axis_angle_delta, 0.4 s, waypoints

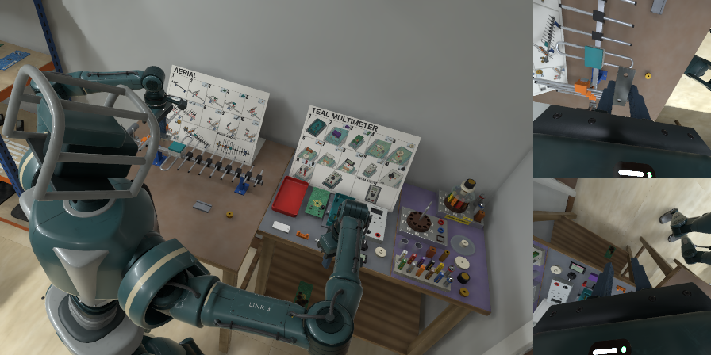R 460 -381 182, 0 0 -100, -92 39 0, 32. L 405 318 223, 0 0 -100, -92 -39 0, 25. Base. Camera -141 -558 1056, 57 42 -71, 68 -73 11

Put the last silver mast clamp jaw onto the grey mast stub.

right position: 0.0 0.0 0.0
left position: -0.6 12.2 -1.0; rotation: 0.98 0.11 0.18 0.3; gripper: 1.4
base: 0.0 0.0 0.0
